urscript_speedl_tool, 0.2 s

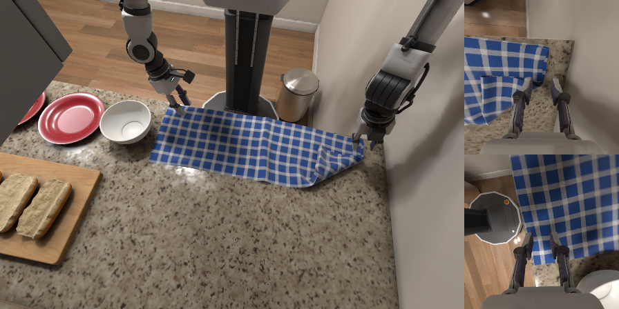R -151 594 478, 32 94 -12, -33 -1 -94, 32. L 388 564 322, 27 96 -6, 94 -27 -19, 34. Camera 632, 1 89 45, 100 -1 0

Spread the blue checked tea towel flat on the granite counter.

speedl(in_tool([0.000, -0.001, -0.040, 0.04, -0.04, -0.27]), a=5) # right
rq_move(167) # right
speedl(in_tool([0.005, 0.011, -0.056, -0.08, -0.07, -0.45]), a=5) # left
rq_move(164) # left
